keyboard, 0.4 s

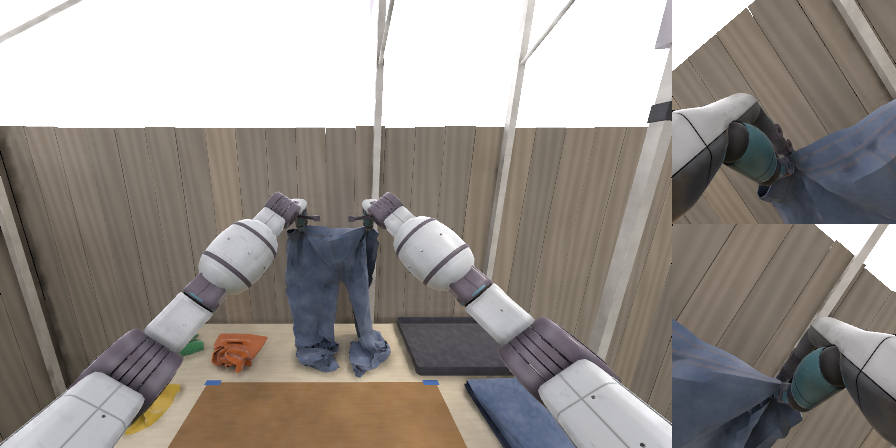R 125 195 872, 1 77 64, 0 -64 77, 0, tips 19 43 153, 26 65 155, 5 62 153. L -136 193 871, -1 77 64, 1 64 -77, 0, tips 21 -46 154, 33 -62 155, 5 -62 154. Base. Head 0 12. Camera 1599, 0 21 98, 100 0 0

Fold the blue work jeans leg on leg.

R> d1 f67 s56 k1 L> f66 s56 k1
